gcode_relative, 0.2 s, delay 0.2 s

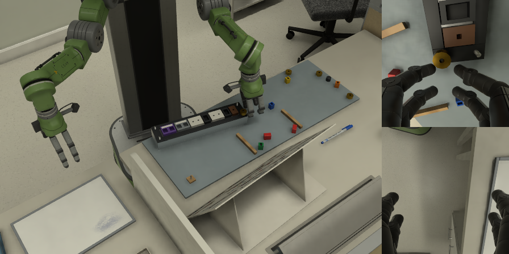R 407 -428 92, 0 0 -100, 97 25 0, 126, tips 18 -74 147, 18 74 147, -18 74 147, -18 -74 147. L 465 210 65, 1 14 -99, -99 16 1, 24, tips 18 19 146, 18 -21 146, -18 -19 146, -18 18 146. Base. Camera 1370 -361 1129, -63 24 -74, 37 93 -2

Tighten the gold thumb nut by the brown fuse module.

T2 G91 G1 X1.0 Y0.5 Z-1.5 A0.0 B0.0 C0.0 S24.7
